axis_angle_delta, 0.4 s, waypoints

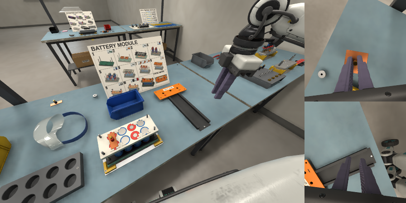R 380 -371 150, 0 -1 -100, -93 36 0, 22. L 546 612 76, 14 15 -98, 73 -68 0, 11. Base. Camera 148 -23 426, 68 -20 -71, -28 -96 0

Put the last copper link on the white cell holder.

right position: 0.0 0.0 0.0
left position: -3.2 -8.9 3.7; rotation: -0.05 0.14 -0.99 2.7; gripper: 0.0
base: 0.0 0.0 0.0
